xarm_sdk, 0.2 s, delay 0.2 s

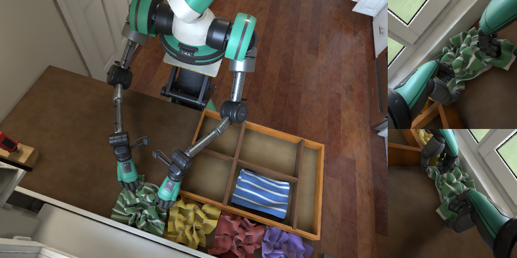R 654 -48 747, 0 0 -100, 84 54 0, 30, tips 15 24 124, 21 69 125, 4 69 126, -12 70 122, -27 72 110. L 675 101 750, -1 0 -100, -99 17 1, 41, tips 15 -19 124, 21 -75 126, 4 -75 125, -12 -76 122, -27 -78 109. Base. Camera 875 215 1764, -47 -8 -88, -30 95 7
right.set_servo_cartesian([654.0, -48.4, 746.9, -179.7, 0.0, 122.9])
right.set_gripper_position(262)
right.move_thumb(15.0, 24.2, 123.9)
right.move_index(21.1, 68.8, 125.4)
right.move_middle(4.1, 68.8, 125.6)
right.move_ring(-12.4, 69.7, 121.5)
right.move_little(-27.2, 72.2, 109.6)
left.set_servo_cartesian([675.5, 100.7, 750.5, 179.7, -0.1, -99.9])
left.set_gripper_position(365)
left.move_thumb(15.1, -18.9, 124.3)
left.move_index(20.9, -74.9, 125.6)
left.move_middle(3.7, -75.3, 125.1)
left.move_ring(-12.2, -75.9, 121.5)
left.move_little(-27.3, -78.1, 109.2)
base.move(0.0, 0.0, 0.0)

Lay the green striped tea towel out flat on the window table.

right.set_servo_cartesian([654.4, -48.4, 743.3, -179.7, 0.1, 122.9])
right.set_gripper_position(269)
right.move_thumb(15.1, 23.9, 123.9)
right.move_index(21.1, 69.6, 124.9)
right.move_middle(4.1, 69.8, 124.6)
right.move_ring(-12.4, 69.7, 121.6)
right.move_little(-27.2, 72.1, 109.6)
left.set_servo_cartesian([675.6, 100.7, 745.8, 179.7, -0.1, -99.9])
left.set_gripper_position(372)
left.move_thumb(15.2, -18.5, 124.3)
left.move_index(20.8, -75.1, 125.6)
left.move_ring(-12.2, -75.8, 121.5)
left.move_little(-27.3, -78.0, 109.3)
base.move(0.0, -0.1, 0.0)
